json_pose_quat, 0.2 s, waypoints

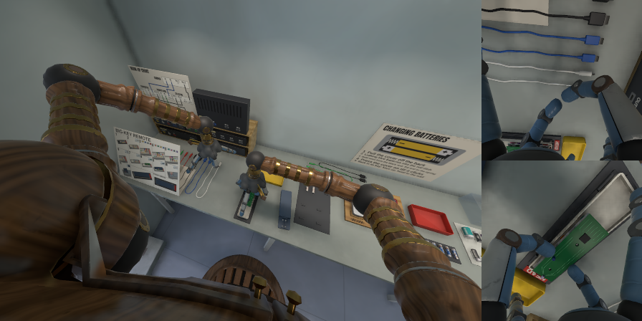R 514 115 33, 0 1 -100, 5 100 1, 38, tips 0 -28 162, 135 0 166, -1 29 162, -138 0 164. L 594 382 78, -1 0 -100, 64 77 -1, 7, tips 0 13 163, 146 0 158, 0 -13 163, -146 0 158. Base. Head 20 52. Camera 108 29 838, 58 21 -79, 34 -94 0
{"right": {"position": [0.514, 0.115, 0.033], "rotation": [0.001, -0.026, -1.000, -0.007], "gripper": 0.038, "thumb": [0.000, -0.028, 0.162], "index": [0.135, 0.000, 0.166], "middle": [-0.001, 0.029, 0.162], "ring": [-0.138, 0.000, 0.164]}, "left": {"position": [0.594, 0.382, 0.078], "rotation": [0.003, -0.342, -0.940, 0.002], "gripper": 0.007, "thumb": [0.000, 0.013, 0.163], "index": [0.146, 0.000, 0.158], "middle": [0.000, -0.013, 0.163], "ring": [-0.146, 0.000, 0.158]}, "base": [0.000, 0.000, 0.000], "head": [0.349, 0.900]}

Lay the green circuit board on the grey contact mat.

{"right": {"position": [0.515, 0.115, 0.029], "rotation": [0.002, -0.026, -1.000, -0.002], "gripper": 0.035, "index": [0.135, 0.000, 0.167], "middle": [-0.001, 0.027, 0.162], "ring": [-0.140, 0.000, 0.163]}, "left": {"rotation": [0.000, -0.341, -0.940, 0.004], "index": [0.145, 0.000, 0.158], "middle": [0.000, -0.014, 0.163], "ring": [-0.145, 0.000, 0.158]}, "head": [0.347, 0.900]}
